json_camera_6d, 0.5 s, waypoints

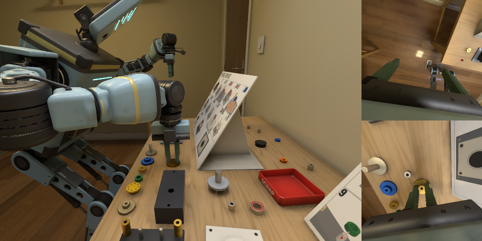R -25 120 536, 5 95 31, 100 -4 -3, 16. L -61 -294 1087, 5 95 30, -5 31 -95, 110. Base. Camera 297, -5 -95 -30
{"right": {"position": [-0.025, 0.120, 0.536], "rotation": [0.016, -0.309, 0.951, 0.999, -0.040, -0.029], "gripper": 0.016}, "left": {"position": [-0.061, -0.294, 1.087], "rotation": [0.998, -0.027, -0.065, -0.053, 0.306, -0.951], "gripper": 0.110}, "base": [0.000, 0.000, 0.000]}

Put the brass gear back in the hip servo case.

{"right": {"position": [-0.028, 0.083, 0.525], "rotation": [0.020, -0.310, 0.951, 0.999, -0.039, -0.033], "gripper": 0.011}, "left": {"position": [-0.061, -0.294, 1.087], "rotation": [0.998, -0.027, -0.065, -0.053, 0.306, -0.951], "gripper": 0.110}, "base": [0.000, 0.000, -0.001]}
